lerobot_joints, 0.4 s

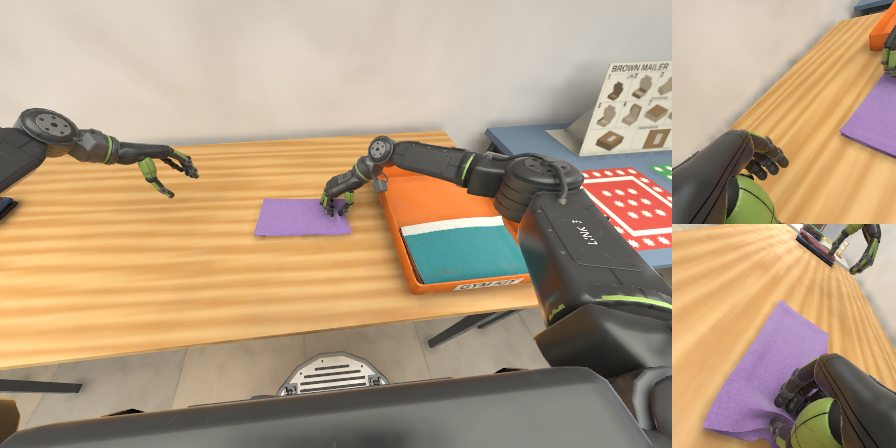R joints 82 27 -98 69 123 -53 -56, 535 -49 19, -7 5 -100, 10 99 4, 11, tips 16 38 121, 21 63 124, 4 65 124, -12 63 122, -28 65 109. L joints 88 61 -89 70 119 -58 -27, 572 355 133, -8 -23 -97, -85 52 -5, 62, tips 15 -9 125, 21 -85 126, 4 -85 125, -13 -86 122, -27 -84 110. Torso joints 364. Base. Head -5 52. Camera 98 -5 526, 61 -6 -79, -9 -100 0
{"right_j1.pos": 81.7, "right_j2.pos": 26.8, "right_j3.pos": -97.8, "right_j4.pos": 68.8, "right_j5.pos": 122.9, "right_j6.pos": -52.8, "right_j7.pos": -55.9, "right_grip.pos": 11, "right_thumb_x.pos": 16.5, "right_thumb_y.pos": 38.3, "right_thumb_z.pos": 121.4, "right_index_x.pos": 20.5, "right_index_y.pos": 63.3, "right_index_z.pos": 124.3, "right_middle_x.pos": 4.0, "right_middle_y.pos": 65.2, "right_middle_z.pos": 124.5, "right_ring_x.pos": -12.3, "right_ring_y.pos": 63.2, "right_ring_z.pos": 121.8, "right_little_x.pos": -27.8, "right_little_y.pos": 65.2, "right_little_z.pos": 108.9, "left_j1.pos": 88.3, "left_j2.pos": 61.1, "left_j3.pos": -88.6, "left_j4.pos": 69.7, "left_j5.pos": 118.6, "left_j6.pos": -58.3, "left_j7.pos": -27.0, "left_grip.pos": 64, "left_thumb_x.pos": 15.1, "left_thumb_y.pos": -8.5, "left_thumb_z.pos": 124.6, "left_index_x.pos": 21.0, "left_index_y.pos": -85.5, "left_index_z.pos": 125.6, "left_middle_x.pos": 3.9, "left_middle_y.pos": -85.2, "left_middle_z.pos": 125.2, "left_ring_x.pos": -12.8, "left_ring_y.pos": -85.9, "left_ring_z.pos": 121.6, "left_little_x.pos": -26.5, "left_little_y.pos": -84.4, "left_little_z.pos": 110.5, "t1.pos": 364.2, "forward.pos": 0.0, "left.pos": 0.0, "turn_left.pos": 0.0, "pan.pos": -5.1, "tilt.pos": 51.9}

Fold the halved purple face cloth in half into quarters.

{"right_j1.pos": 81.5, "right_j2.pos": 26.5, "right_j3.pos": -97.9, "right_j4.pos": 68.5, "right_j5.pos": 122.8, "right_j6.pos": -52.8, "right_j7.pos": -55.8, "right_grip.pos": 0, "right_thumb_x.pos": 16.5, "right_thumb_y.pos": 45.6, "right_thumb_z.pos": 119.6, "right_index_x.pos": 20.6, "right_index_y.pos": 56.0, "right_index_z.pos": 123.2, "right_middle_x.pos": 3.9, "right_middle_y.pos": 59.5, "right_middle_z.pos": 123.3, "right_ring_x.pos": -12.3, "right_ring_y.pos": 59.0, "right_ring_z.pos": 121.8, "right_little_x.pos": -27.8, "right_little_y.pos": 61.3, "right_little_z.pos": 108.9, "left_j1.pos": 88.4, "left_j2.pos": 61.1, "left_j3.pos": -88.6, "left_j4.pos": 69.6, "left_j5.pos": 118.6, "left_j6.pos": -58.3, "left_j7.pos": -27.0, "left_grip.pos": 64, "left_thumb_x.pos": 15.2, "left_thumb_y.pos": -8.3, "left_thumb_z.pos": 124.6, "left_index_x.pos": 21.1, "left_index_y.pos": -85.6, "left_index_z.pos": 125.6, "left_middle_x.pos": 3.9, "left_middle_y.pos": -84.7, "left_middle_z.pos": 125.2, "left_ring_x.pos": -12.8, "left_ring_y.pos": -85.8, "left_ring_z.pos": 121.6, "left_little_x.pos": -27.4, "left_little_y.pos": -88.2, "left_little_z.pos": 108.8, "t1.pos": 364.1, "forward.pos": 0.0, "left.pos": 0.0, "turn_left.pos": 0.0, "pan.pos": -5.1, "tilt.pos": 51.9}
